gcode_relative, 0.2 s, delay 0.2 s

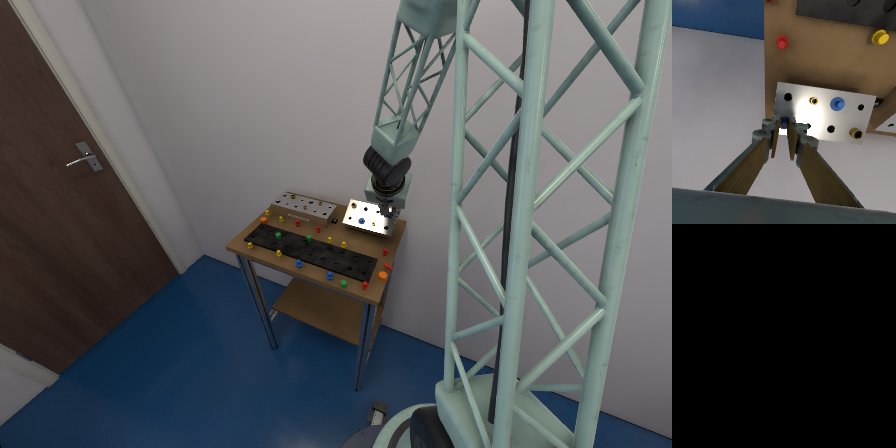R 658 -263 994, 40 -40 -82, 71 71 0, 15. Base. Head -21 39. Camera 60 179 1523, 72 -28 -63, -36 -93 0

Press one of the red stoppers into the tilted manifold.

G91 G1 X-1.4 Y2.1 Z3.0 A0.0 B0.0 C0.0 S21.6
